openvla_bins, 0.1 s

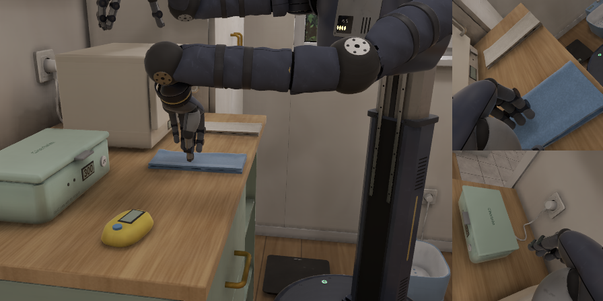R -191 -267 902, 0 95 32, -82 18 -54, 96, tips 15 -12 123, 21 106 124, 4 106 125, -13 107 122, -28 104 102. L -68 0 894, 0 94 35, -17 34 -92, 34, tips 15 -22 124, 21 -72 125, 4 -72 126, -12 -72 122, -28 -74 109. Camera 329, 0 -95 -32

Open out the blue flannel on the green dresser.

128 128 128 128 128 128 255 128 128 128 128 128 128 128 128 128 128 128 128 128 128 128 129 130 128 128 128 128 91 128 128 128 128 128 128 128 128 128 128 128 128 128 128 128
